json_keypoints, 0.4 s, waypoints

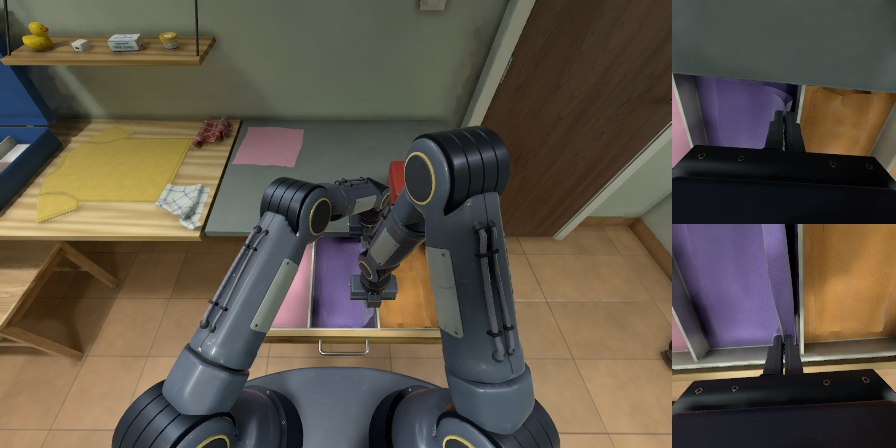R 364 -91 782, 0 0 -100, 0 -100 0, 2. L 559 -93 782, 0 0 -100, 0 -100 0, 2. Base. Head 0 52. Camera 49 -1 1536, 61 0 -79, 0 -100 0
{"right": {"points": [364.3, -90.9, 901.7, 364.2, -79.5, 781.7, 364.3, -101.9, 781.6]}, "left": {"points": [558.4, -92.7, 901.7, 558.5, -104.3, 781.8, 558.6, -81.9, 781.7]}, "base": [0.0, 0.0, 0.000], "head": [0.000, 0.907]}

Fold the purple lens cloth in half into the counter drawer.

{"right": {"points": [364.1, -80.4, 895.2, 364.0, -70.1, 775.2, 363.9, -90.1, 775.2]}, "left": {"points": [558.0, -84.2, 897.5, 558.1, -94.6, 777.5, 558.2, -74.6, 777.4]}, "base": [0.0, -0.1, 0.000], "head": [-0.001, 0.907]}
